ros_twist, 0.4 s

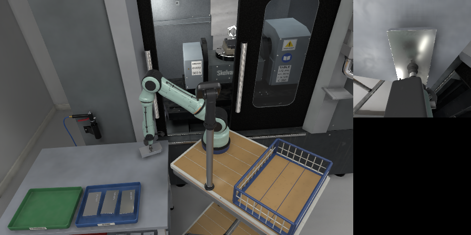R 662 140 40, 5 5 -100, 97 -22 4, 0. Camera -375 842 1208, 58 -55 -60, -72 -69 -7

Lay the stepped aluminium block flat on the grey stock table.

twist: {linear: {x: 0.001, y: -0.001, z: -0.024}, angular: {x: 0.00, y: 0.00, z: 0.00}}
gripper: {position: 0.000}
